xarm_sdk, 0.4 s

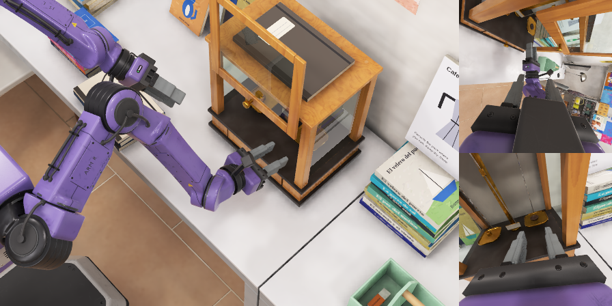R 637 -324 158, 96 -7 -27, -10 -99 -7, 39. L 503 -130 325, 40 -75 -53, 0 -57 82, 45. Camera -64 -925 1725, 34 37 -86, 73 -69 -1
right.set_servo_cartesian([636.7, -323.7, 158.0, -165.7, -74.0, -19.4])
right.set_gripper_position(355)
left.set_servo_cartesian([502.5, -129.5, 324.9, 122.7, -13.1, 19.8])
left.set_gripper_position(411)

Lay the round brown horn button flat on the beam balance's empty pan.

right.set_servo_cartesian([568.8, -318.2, 158.9, -152.5, -72.9, -32.7])
left.set_servo_cartesian([502.1, -129.4, 325.1, 122.7, -13.1, 19.8])
